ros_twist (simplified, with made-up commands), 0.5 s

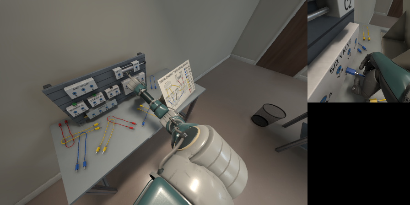R 624 -484 872, 50 0 -86, -15 -98 -9, 14, tips 17 26 107, 17 67 107, 6 43 74, -10 40 66, -21 39 59. Base. Head -50 48. Camera 104 -65 1446, 43 -51 -74, -77 -64 0

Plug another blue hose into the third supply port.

twist: {linear: {x: -0.022, y: 0.002, z: 0.037}, angular: {x: 0.00, y: 0.00, z: 0.00}}
gripper: {position: 0.013}
thumb: {thumb_x: 0.000, thumb_y: 0.000, thumb_z: 0.000}
index: {index_x: 0.000, index_y: 0.000, index_z: 0.000}
middle: {middle_x: 0.000, middle_y: 0.000, middle_z: 0.000}
ring: {ring_x: 0.000, ring_y: 0.000, ring_z: 0.000}
little: {little_x: 0.000, little_y: 0.000, little_z: 0.000}
cmd_vel: {linear: {x: 0.000, y: 0.000}, angular: {z: 0.000}}
head: {pan: 0.00, tilt: 0.00}
